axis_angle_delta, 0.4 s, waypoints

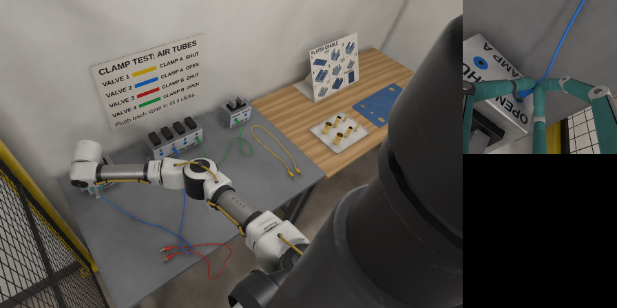R 744 72 917, 22 8 -97, -34 94 0, 1, tips 0 -14 198, 5 3 201, -2 0 199. Base. Camera -12 76 1955, 47 -42 -78, -59 -81 8

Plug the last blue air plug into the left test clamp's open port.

position: 0.0 0.0 0.2; rotation: 0.22 -0.92 0.32 0.8; gripper: 1.4; thumb: 0.0 1.0 -0.3; index: -2.1 -1.3 -1.1; middle: 1.7 -0.9 -0.8
base: 0.0 0.0 0.0
